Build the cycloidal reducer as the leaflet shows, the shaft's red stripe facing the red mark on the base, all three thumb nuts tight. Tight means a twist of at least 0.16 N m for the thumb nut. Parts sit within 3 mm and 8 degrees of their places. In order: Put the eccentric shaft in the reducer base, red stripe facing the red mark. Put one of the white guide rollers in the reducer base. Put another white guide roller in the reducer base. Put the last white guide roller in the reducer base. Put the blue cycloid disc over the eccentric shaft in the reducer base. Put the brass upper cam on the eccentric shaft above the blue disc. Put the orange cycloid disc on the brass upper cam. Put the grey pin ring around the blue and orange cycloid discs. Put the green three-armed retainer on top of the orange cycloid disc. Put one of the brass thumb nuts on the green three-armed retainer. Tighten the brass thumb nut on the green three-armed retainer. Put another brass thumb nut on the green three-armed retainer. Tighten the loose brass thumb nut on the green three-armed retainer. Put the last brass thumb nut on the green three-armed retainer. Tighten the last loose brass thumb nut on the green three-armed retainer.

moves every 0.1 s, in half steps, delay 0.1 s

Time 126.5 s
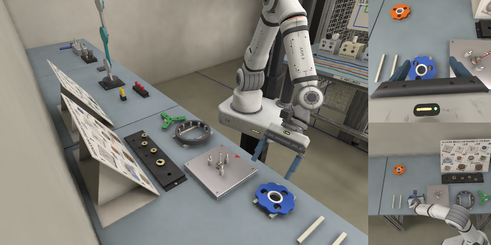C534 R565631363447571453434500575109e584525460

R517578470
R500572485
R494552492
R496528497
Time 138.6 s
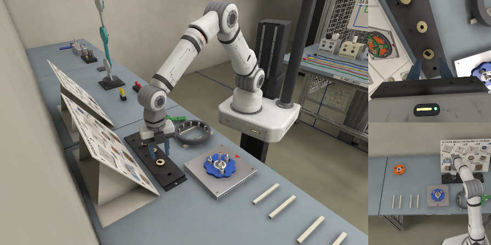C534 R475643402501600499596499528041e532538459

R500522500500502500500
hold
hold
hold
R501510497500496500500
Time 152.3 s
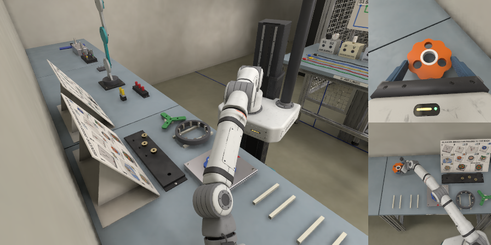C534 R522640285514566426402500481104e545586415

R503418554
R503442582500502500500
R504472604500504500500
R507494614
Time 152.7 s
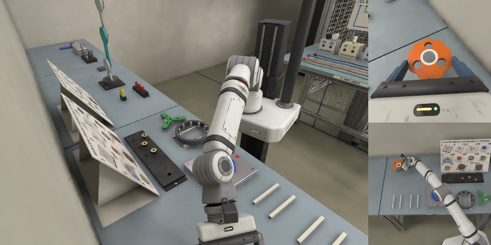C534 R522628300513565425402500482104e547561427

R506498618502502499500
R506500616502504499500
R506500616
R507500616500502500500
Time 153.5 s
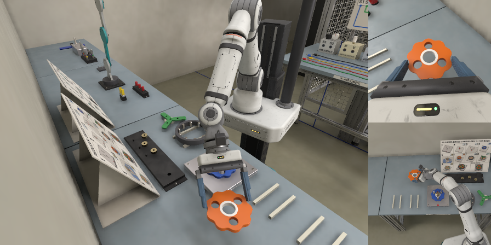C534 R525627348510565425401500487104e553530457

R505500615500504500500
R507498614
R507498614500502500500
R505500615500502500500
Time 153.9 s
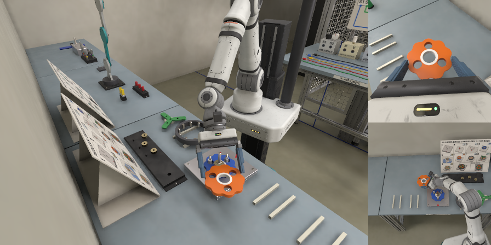C534 R526627369508565425401500489104e557522472

R504500613502504499500
R504502608
R505510597500502500500
R502536561
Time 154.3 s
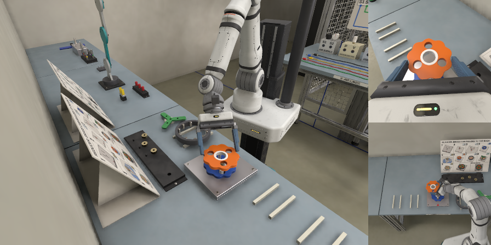C534 R527627395506565425400500492104e561518485

R499558522
R498564501
R499550498
R501528502
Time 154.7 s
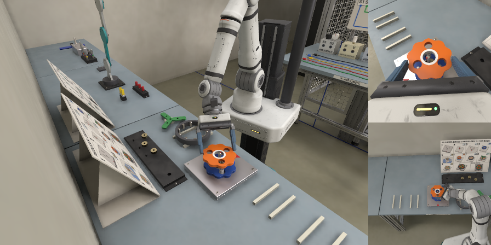C534 R527638398506565425400500492104e555521479

hold
hold
hold
hold
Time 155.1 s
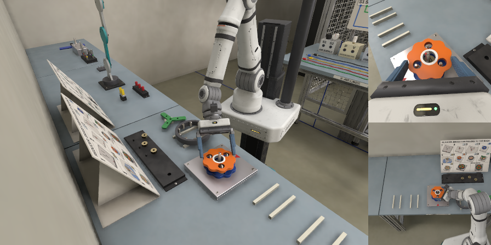C534 R527640398506565425400500492104e554521477

hold
R500504500
R502508499500502500500
R502512499
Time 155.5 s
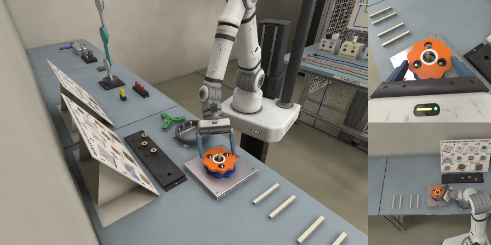C534 R527641398506565425400500493104e553521477

R501510502
R499510503
R500510500
R500510500
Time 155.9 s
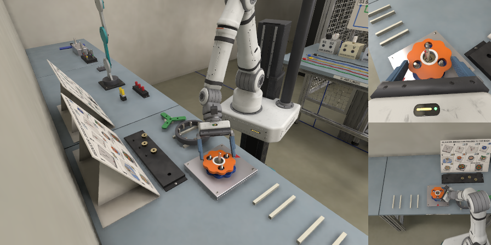C534 R527643398506565425400500493104e552522475

R500510500
R500510500
R500510500
R500508500
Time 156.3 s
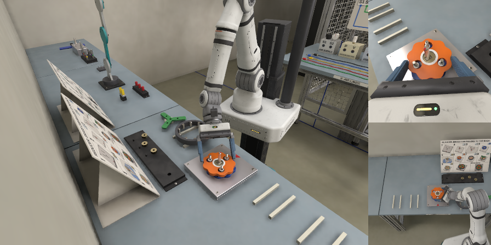C534 R527646398506565425400500493104e550523473

hold
hold
R500500500500500500500
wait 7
R500500500500500500514
hold
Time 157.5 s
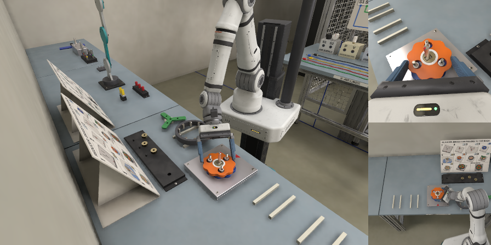C534 R527646398506565424400500493104e550524473

hold
hold
hold
hold
R500476504503500501500
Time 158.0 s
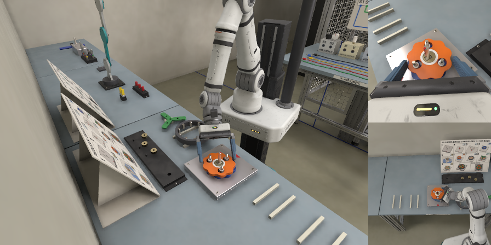C534 R527646398506565424400500493110e550524473

R500452513507500501460
R501448539518500501460
R499464564531500501460
R496484577538498502460
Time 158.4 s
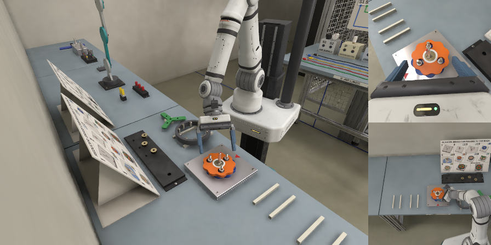C534 R527636407505576435400500492094e560518485

R496496581539498504460
R494504582539500504460
R495506584539500504460
R495506584541500503460
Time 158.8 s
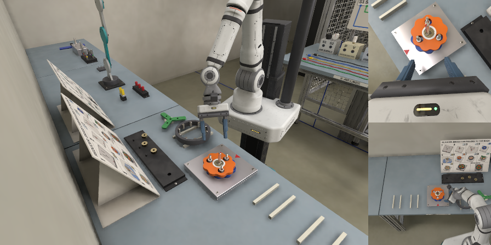C534 R526637424503591458400500492058e567515494

R496506586541500503463
R496506586541500503500
R498504585541498503500
R496504581539498504500
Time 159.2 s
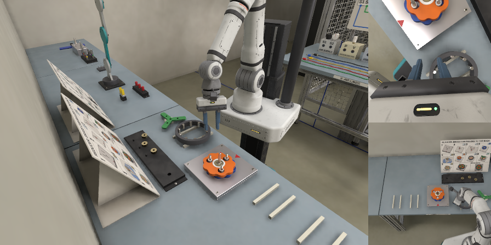C534 R525637439501598481400500491026e571515498

R495506575537500503500
R499520555527500501500
R501532530515500500500
R501526513
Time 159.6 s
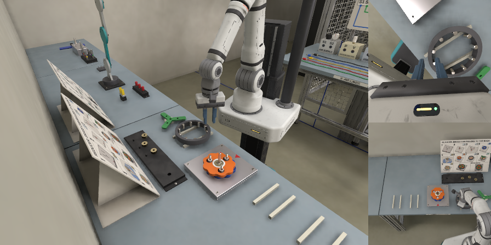C534 R524642450500600499400500491025e570515497

R500510504504500500500
hold
hold
R500516500
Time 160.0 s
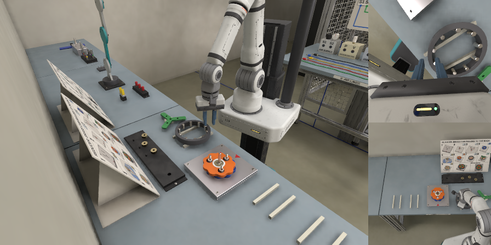C534 R524642451500600501400500491025e569515496

R499530503500498500500
R498536501
R498530501
R500516500
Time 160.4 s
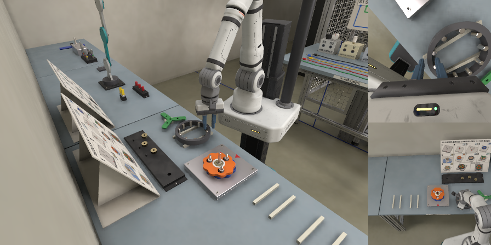C534 R524648451500600501401500490025e564516491

R500506500
R500500500
R500500500500500500475
hold
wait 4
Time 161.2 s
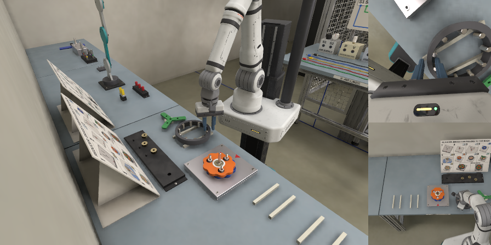C534 R524649451500600501401500490025e564516491

hold
hold
hold
hold
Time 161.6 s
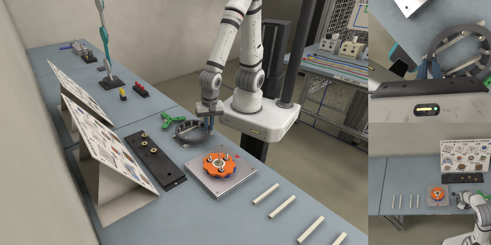C534 R524649451500600501401500490011e564516491

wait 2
R500474500
R500444500
R500418500
R504408494498498501500
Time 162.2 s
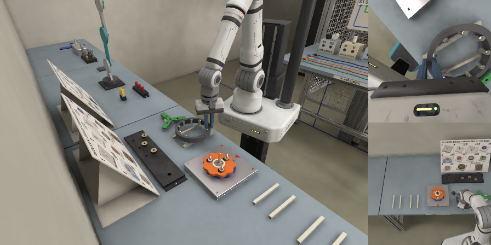C534 R524642451501600501401501490010e570515497

R513416465498496501500
R526434433501494502500
R535462409501490502500
R540484397500488500500
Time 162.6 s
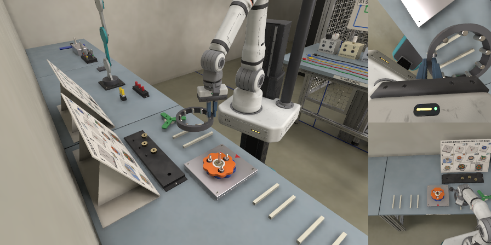C534 R528627442500600501401500487010e574514500

R541496395498490501500
R543500394498490501500
R543500394498490501500
R543500394498490501500
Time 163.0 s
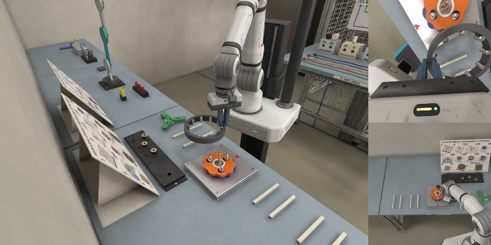C534 R537626421500600501402501479010e570516488

R540504400498490501500
R535514413498492501500
R521536446
R510556478498498501500
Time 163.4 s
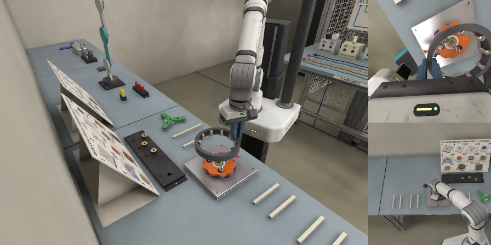C534 R545628402500600501404501473010e568519474

R502560499
R498548501
R498526501
R500508500
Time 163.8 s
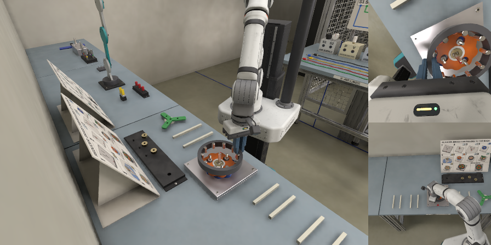C534 R545640400501600501404501472010e566522469

hold
R500498500499500503500
hold
hold
R500498500499496503500
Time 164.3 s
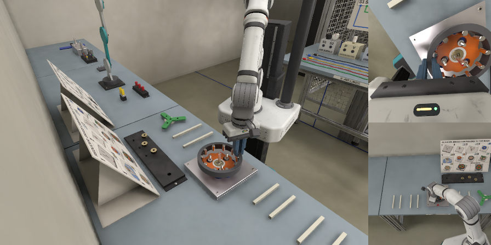C534 R545640400501600500404501472010e566522469

R497502499499492503500
R497506499
R497508499
R500508500
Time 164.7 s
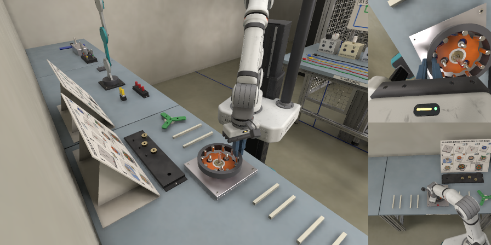C534 R545641400500600500405500469010e566522468

R500508500
R500508500
R500508500
R501510502
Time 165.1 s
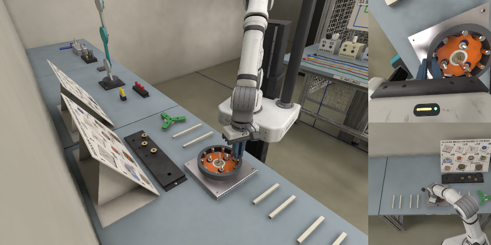C534 R545644400500600500405500469010e566523466

R501510502
R500510500
R500508500
R498508501
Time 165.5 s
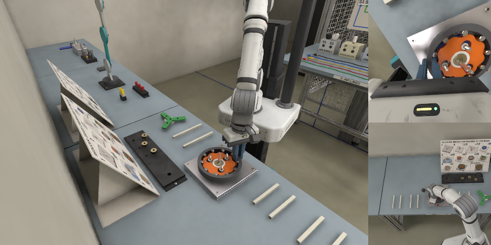C534 R545646400500600500405500469010e565524465

R498508501
hold
hold
R500498500
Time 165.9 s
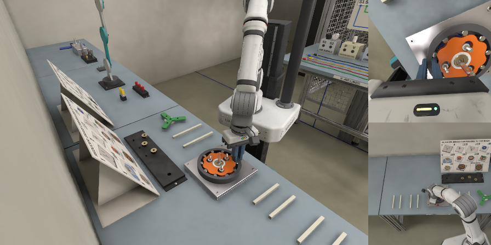C534 R545647400500600501405500469010e565524464

hold
hold
hold
R500500500500500500514
R500500500500500500505
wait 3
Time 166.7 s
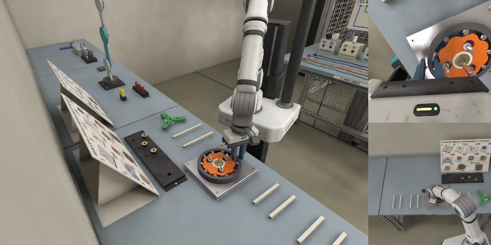C534 R545647401500600501405500469024e565524464

hold
hold
hold
hold
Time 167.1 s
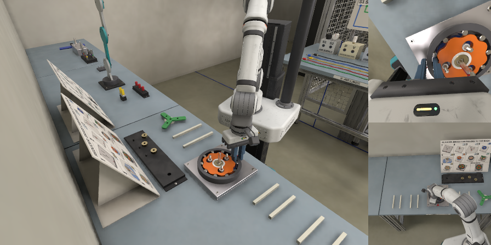C534 R545647400500600501405500469015e565524464

hold
R500476500497500499500
R497454504496500500521
R482436524493506499500
R464438546489512496500
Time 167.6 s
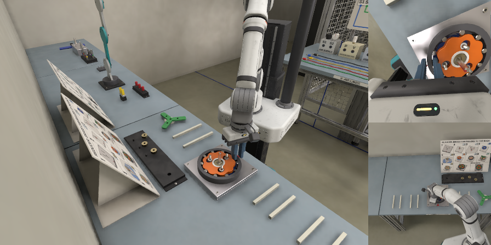C534 R544641401500600498405500469017e566521471

R446458565485518496500
R438480575482520495500
R433496580480522496500
R432500580481522498500
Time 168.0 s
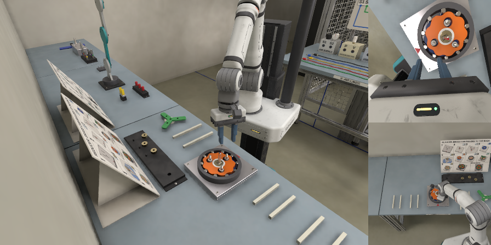C534 R533634414503599487402500482036e567516487

R432500580482522499500
R432500580480522500500
R430500581480522500500
R430498581480522500500
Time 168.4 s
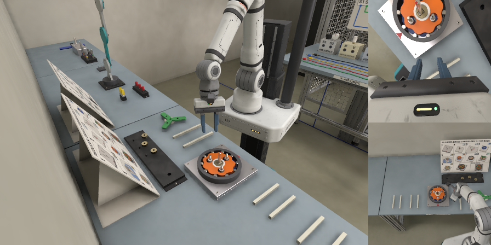C534 R517634433500595470400500499036e568515496

R430498581481520502500
R430500581481520502500
R428500582481522502500
R427500580482522504500
